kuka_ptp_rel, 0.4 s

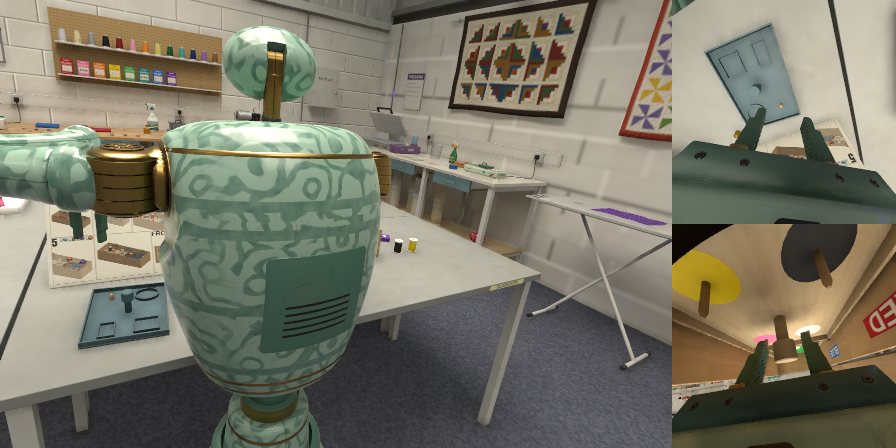R joints 84 15 -104 61 109 -132 11, 557 -263 892, -4 -71 -71, 100 -5 0, 46. L joints 97 67 -90 122 125 -109 50, 400 301 1011, 0 0 -100, 64 77 0, 49. Torso joints 340. Base. Camera -590 285 1368, 78 -54 -31, -54 -84 10

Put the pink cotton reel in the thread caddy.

R: PTP_REL {A1 3.94, A2 0.45, A3 -0.79, A4 4.07, A5 6.52, A6 -4.26, A7 4.38}
R: GRIP(51.2)
L: PTP_REL {A1 -0.01, A2 0.07, A3 0.01, A4 0.05, A5 -0.01, A6 0.02, A7 -0.03}
